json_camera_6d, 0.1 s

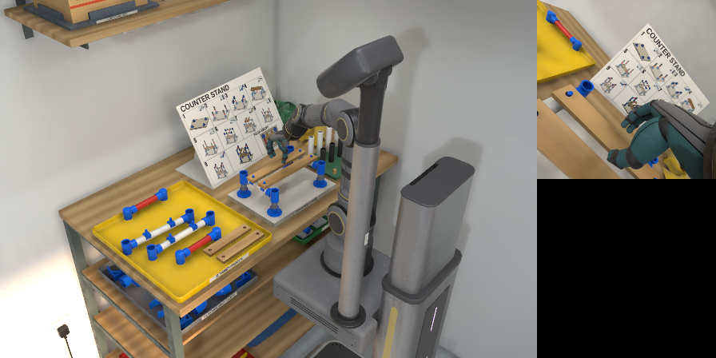R 30 -70 1796, 2 81 58, -69 -41 59, 38, tips 12 14 104, 17 64 106, 3 65 105. Base. Camera 1097, 0 -82 -57
{"arm": {"position": [0.030, -0.070, 1.796], "rotation": [-0.724, 0.413, -0.552, -0.689, -0.414, 0.595], "gripper": 0.038, "thumb": [0.012, 0.014, 0.104], "index": [0.017, 0.064, 0.106], "middle": [0.003, 0.065, 0.105]}, "base": [0.000, 0.000, 0.000]}

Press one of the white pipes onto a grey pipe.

{"arm": {"position": [0.033, -0.071, 1.797], "rotation": [-0.725, 0.409, -0.554, -0.689, -0.415, 0.594], "gripper": 0.039, "thumb": [0.012, 0.013, 0.104], "index": [0.017, 0.064, 0.106], "middle": [0.003, 0.065, 0.105]}, "base": [-0.016, -0.034, 0.001]}
